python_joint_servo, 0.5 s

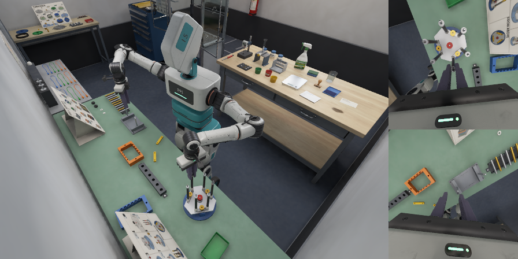R joints 139 65 -118 119 -64 96 101, 355 -295 1111, 0 0 -100, -77 -64 0, 37. L joints 120 62 -111 96 -76 94 -73, 460 365 1064, 0 0 -100, 97 -26 0, 13. Torso joints 399. Base. Camera 863 730 1935, -53 -46 -71, -65 76 0
right.servo_j([2.429, 1.135, -2.052, 2.085, -1.126, 1.677, 1.768])
right.gripper.move(0.037)
left.servo_j([2.089, 1.079, -1.941, 1.673, -1.330, 1.639, -1.274])
left.gripper.move(0.013)
torso.move(0.399)
base.move(0.000, 0.000, 0.000)

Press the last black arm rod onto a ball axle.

left.servo_j([2.056, 1.092, -1.949, 1.693, -1.353, 1.601, -1.268])
left.gripper.move(0.000)
